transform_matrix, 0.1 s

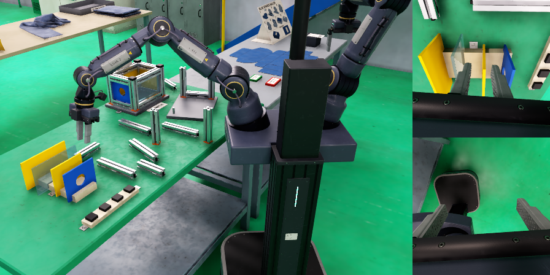R 332 -294 351, 0 0 -100, 0 -100 0, 110. L -79 762 162, -16 13 -98, -64 -77 1, 31. Base. Camera -1400 380 888, 87 -4 -49, -5 -100 0
right matrix: 1.000 0.000 -0.002 0.332 0.000 -1.000 0.001 -0.294 -0.002 -0.001 -1.000 0.351; gripper: 0.110
left matrix: 0.752 -0.639 -0.160 -0.079 -0.626 -0.769 0.127 0.762 -0.204 0.005 -0.979 0.162; gripper: 0.031
base: 0.000 0.000 0.000

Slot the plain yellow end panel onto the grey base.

left matrix: 0.789 -0.591 -0.167 -0.127 -0.579 -0.807 0.120 0.792 -0.205 0.002 -0.979 0.158
